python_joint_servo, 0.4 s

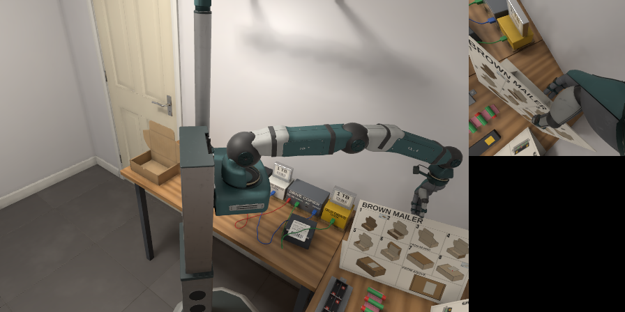R joints 7 75 31 73 -67, 721 -109 289, -28 -52 -80, 42 69 -59, 53, tips 15 14 124, 21 82 126, 4 82 125. Torso joints 868. Base. Camera -130 -758 1005, 17 82 -54, 98 -17 6
arm.servo_j([0.126, 1.300, 0.546, 1.267, -1.168])
arm.gripper.move(0.053)
arm.move_thumb(0.015, 0.014, 0.124)
arm.move_index(0.021, 0.082, 0.126)
arm.move_middle(0.004, 0.082, 0.125)
torso.move(0.868)
base.move(0.000, 0.000, 0.000)

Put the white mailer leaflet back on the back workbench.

arm.servo_j([0.136, 1.343, 0.549, 1.222, -1.166])
arm.gripper.move(0.040)
arm.move_thumb(0.015, 0.021, 0.124)
arm.move_index(0.021, 0.074, 0.125)
arm.move_middle(0.004, 0.075, 0.125)
